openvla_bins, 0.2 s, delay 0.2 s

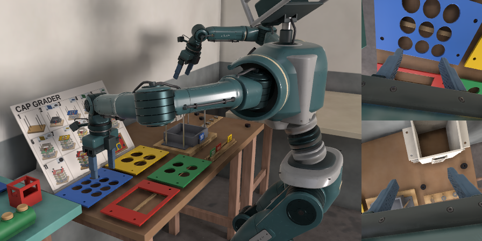R 5 -212 1673, -37 78 50, 52 -28 81, 92. L -236 149 1118, 0 95 32, 49 -28 82, 68. Base. Camera 584, 0 -95 -32

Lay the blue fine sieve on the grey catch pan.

120 140 156 132 125 135 212 128 128 128 128 128 128 157 128 128 128
